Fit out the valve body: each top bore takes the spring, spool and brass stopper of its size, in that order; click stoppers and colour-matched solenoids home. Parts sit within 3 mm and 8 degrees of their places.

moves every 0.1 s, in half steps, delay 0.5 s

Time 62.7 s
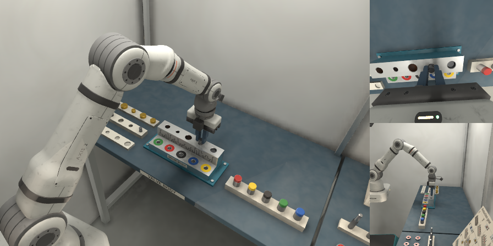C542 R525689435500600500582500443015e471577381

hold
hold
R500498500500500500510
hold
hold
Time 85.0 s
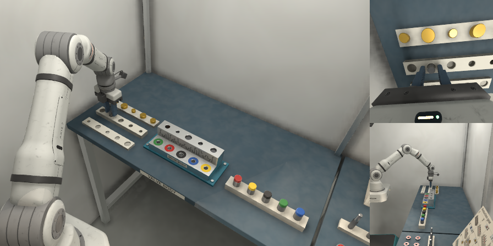C542 R432705488500600500582500443031e428591413

hold
hold
hold
R500474500
R503446497
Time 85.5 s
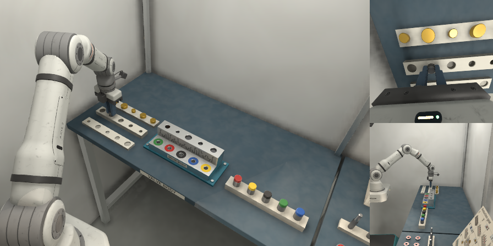C542 R432705488500600500582500443018e428591413

R518426489
R536424480
R558434470
R575448462
R586462457
R589472454
R591480453
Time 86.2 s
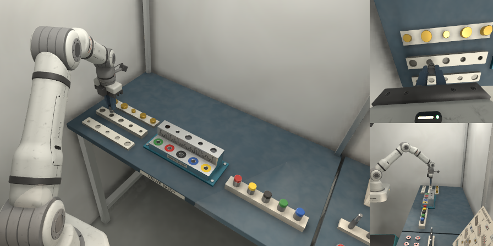C542 R434694487500600500582500443018e429586409

R591484453
R591490453
R591494453
R593498451
R591500453
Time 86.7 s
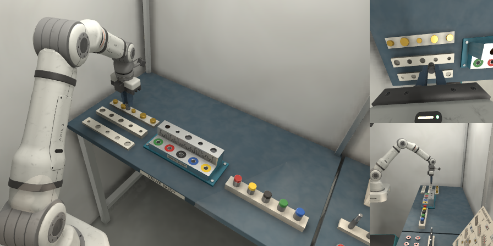C542 R455683476499600500582501443018e437577399

R580506458
R568512466
R547514475
R529514484
R513508493
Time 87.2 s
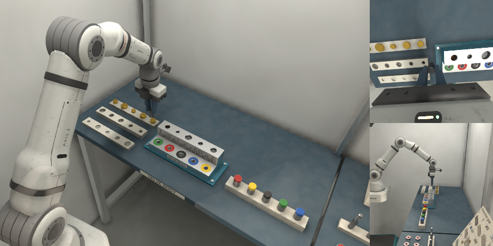C542 R480681463499600500582501443018e448573391

hold
R500500500
hold
hold
R500502500
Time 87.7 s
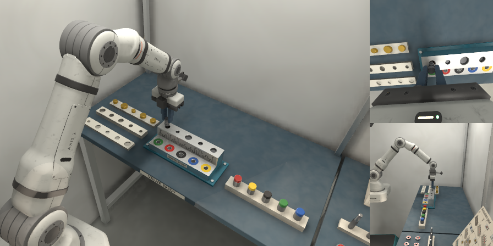C542 R493684456499600500582500443018e455574389

R500506500
R500510500
R500510500
R500510500
R500508500
R500510500
R500508500
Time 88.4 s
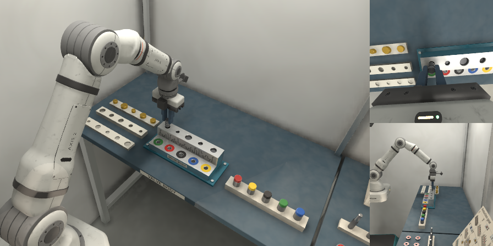C542 R494685456500600500582500443018e456574389

R500508500
R500508500
R500508500
R500508500
R500510500
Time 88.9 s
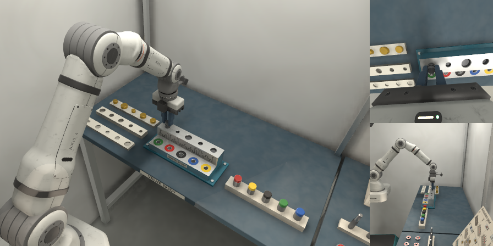C542 R494688456500600500582500443018e456575390

R500510500
hold
hold
hold
R500500500500500500510
